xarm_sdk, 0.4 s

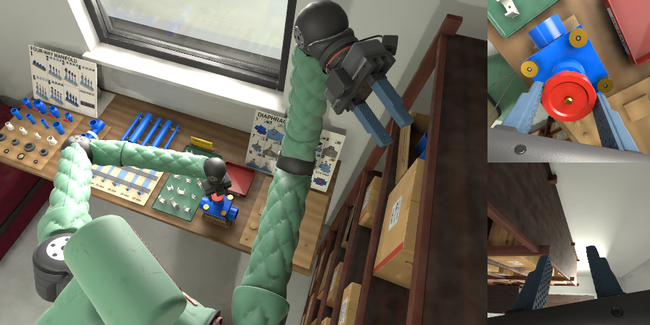R 423 -305 1091, -63 -76 -13, 4 -19 98, 40. L 618 141 171, 0 0 -100, 77 -64 0, 58. Base. Camera 46 -250 1482, 49 23 -84, 44 -90 1
right.set_servo_cartesian([422.6, -305.0, 1091.0, 97.5, 8.7, -38.5])
right.set_gripper_position(313)
left.set_servo_cartesian([617.9, 140.9, 171.2, 180.0, 0.3, 50.6])
left.set_gripper_position(446)
base.move(0.0, 0.0, 0.0)

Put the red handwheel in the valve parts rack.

right.set_servo_cartesian([422.7, -305.1, 1091.0, 97.5, 8.7, -38.5])
left.set_servo_cartesian([618.3, 141.6, 179.7, 180.0, 0.2, 50.6])
left.set_gripper_position(352)
